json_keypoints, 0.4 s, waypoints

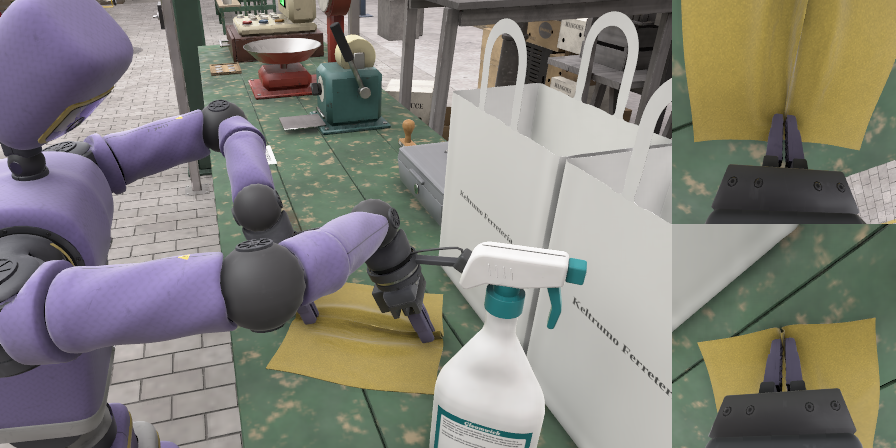R 515 -95 16, 38 -20 -90, -47 -88 -1, 4. L 366 -14 15, 32 -18 -93, -47 -88 1, 3. Camera 266 -626 509, 20 85 -49, 97 -24 -2
{"right": {"points": [469.2, -71.4, 123.9, 520.5, -84.6, 15.6, 509.2, -105.7, 15.4]}, "left": {"points": [328.3, 7.5, 127.0, 361.0, -24.1, 15.4, 372.0, -3.4, 15.2]}}

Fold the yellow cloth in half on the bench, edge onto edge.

{"right": {"points": [471.1, -71.2, 130.5, 522.3, -84.2, 21.9, 510.2, -107.0, 22.0]}, "left": {"points": [330.8, 7.4, 134.3, 362.4, -24.3, 22.2, 374.1, -1.5, 22.0]}}
